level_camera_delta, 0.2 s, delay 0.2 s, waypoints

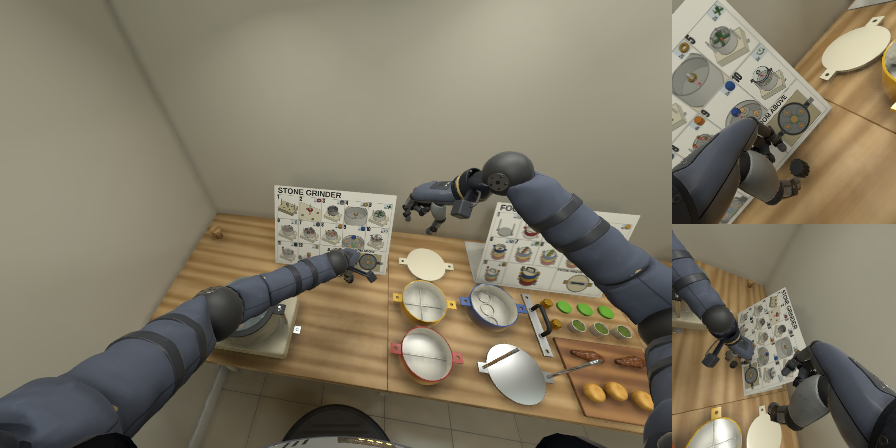R 200 454 402, 0 100 0, -71 0 70, 27, tips 14 18 124, 15 75 126, 6 44 74, -10 40 66, -22 39 60. L 52 769 452, 0 100 0, -41 0 -91, 26, tips 15 -19 125, 15 -76 125, 6 -43 74, -10 -40 66, -21 -39 60. Base. Head 0 49. Camera 831, 0 75 66, 100 0 0

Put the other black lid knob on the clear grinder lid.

R500500499500499500501t499499500i500500500m500500500r500500500l500500499 L500505500500500500501t500500500i500500500m499500500r500500500l501500500 B500500500 E499500
